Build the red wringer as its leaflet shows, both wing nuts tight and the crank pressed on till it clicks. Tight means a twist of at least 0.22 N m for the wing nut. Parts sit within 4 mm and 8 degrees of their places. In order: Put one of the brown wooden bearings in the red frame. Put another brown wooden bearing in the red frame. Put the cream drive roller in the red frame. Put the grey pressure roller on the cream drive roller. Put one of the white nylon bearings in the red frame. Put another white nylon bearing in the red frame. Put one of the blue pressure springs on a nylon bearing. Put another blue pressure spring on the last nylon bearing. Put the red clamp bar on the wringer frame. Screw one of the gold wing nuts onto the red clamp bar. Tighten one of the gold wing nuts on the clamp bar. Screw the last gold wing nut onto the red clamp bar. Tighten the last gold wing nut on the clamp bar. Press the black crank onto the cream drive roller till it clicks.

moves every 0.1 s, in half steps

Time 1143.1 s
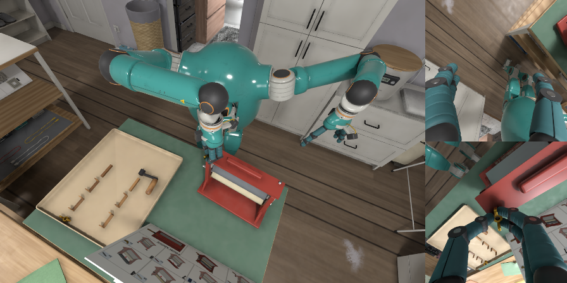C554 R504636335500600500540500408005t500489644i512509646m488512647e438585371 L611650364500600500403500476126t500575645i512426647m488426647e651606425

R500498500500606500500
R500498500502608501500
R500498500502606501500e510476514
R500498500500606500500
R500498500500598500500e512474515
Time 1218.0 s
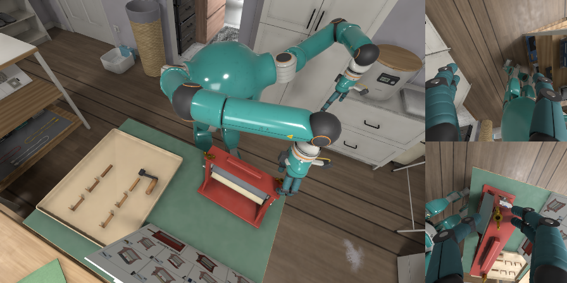C554 R559635315500600499492499400052t500465646i512534647m488534647e490588343 L637650415500600500425500434126t500575645i512426647m488426647e645605488

R497500501500412500500
R497500501502396501500
R497500498502394501500e499512494
R498500499500394500500
R498500499500396500500
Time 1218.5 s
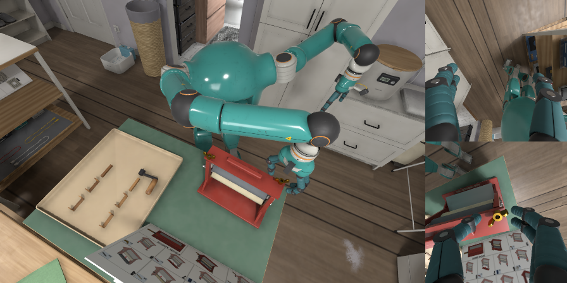C554 R558635315500600500579500438052t500465646i512534647m488534647e489591341 L637650415500600500425500434126t500575645i512426647m488426647e645605488

R498502499502394501500e499510494
R498500499502394501500
R499500497500394500500
R501502496500394500500e502508497
R501500496500394500500
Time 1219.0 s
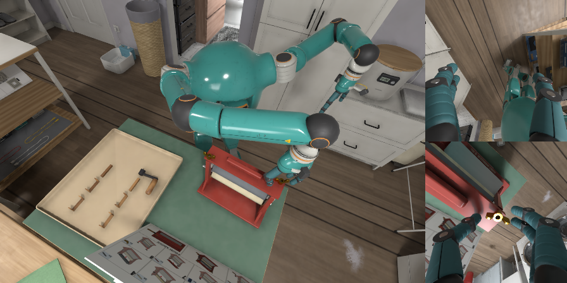C554 R558636314500600500594500533052t500465646i512534647m488534647e490594339 L637650415500600500425500434126t500575645i512426647m488426647e645604488

R501500498500394500500
R501500498502394501500
R502500497500394500500e506504499
R501500498500396500500
R502500501500402500500
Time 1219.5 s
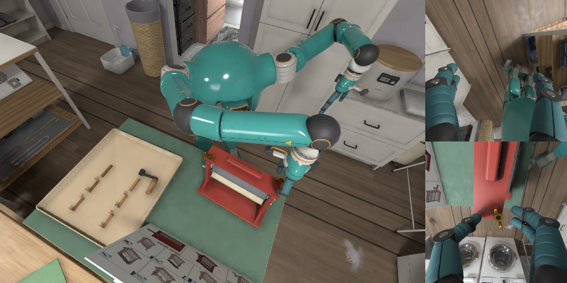C554 R558635314500600500524500597052t500465646i512534647m488534647e490597338 L637650415500600500425500434126t500575645i512426647m488426647e645605488

R503500499500438500500
R501500498500478500500
R500500500
hold
Rt500505500i500496500m500495500
Ri500495500
